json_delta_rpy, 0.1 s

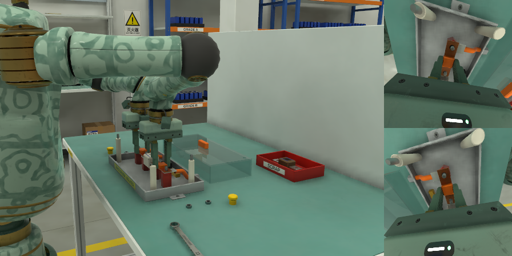R 407 -84 63, 0 0 -100, -100 1 0, 25. L 406 71 64, 0 0 -100, 100 0 0, 25. Base. Camera 25 -1007 392, 45 87 -22, 89 -46 0

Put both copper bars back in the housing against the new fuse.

{"right": {"grip": 0.35}, "left": {"grip": 0.36}}
